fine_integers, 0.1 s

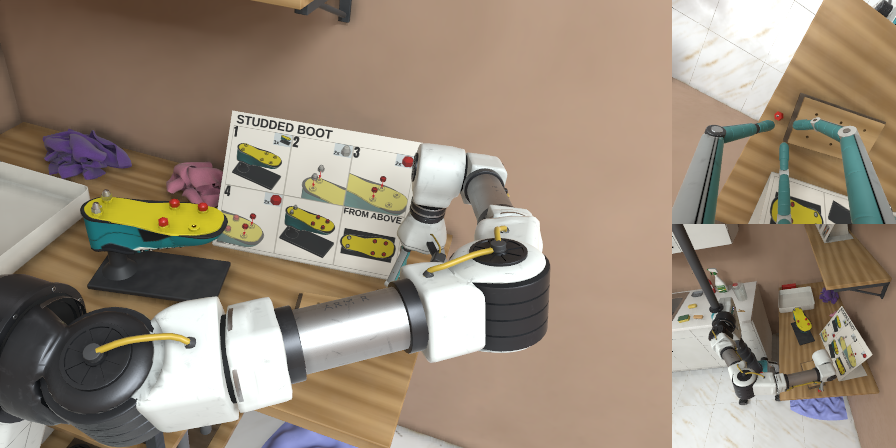R 577 -429 81, 0 1 -100, 4 100 1, 33, tips 0 -23 200, 20 11 200, -20 12 199. Camera -238 -472 840, 78 19 -60, 29 -95 8
57697,-42854,8141,-683,-31370,-133,3345,0,-2320,19972,1966,1105,19953,-2031,1206,19931

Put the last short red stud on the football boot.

57669,-44688,3878,-804,-31415,-50,3338,0,-2325,19969,1978,1102,19948,-2007,1182,19923
